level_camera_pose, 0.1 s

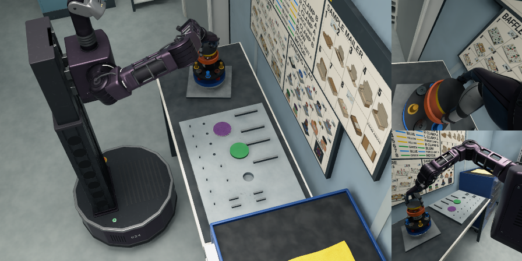R -39 1370 1528, 0 100 0, 72 0 69, 70, tips 11 -2 105, 19 82 106, 5 80 105, -9 33 52, -18 33 47. Base. Camera 1577, -5 78 62, 100 7 0
R490843632500600500572500569070t500500500i500500500m500500500r500500500l500500500 B500500500

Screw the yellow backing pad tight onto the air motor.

R490843632500600500592500540055t504518501i500495501m500491500r500500498l500500498
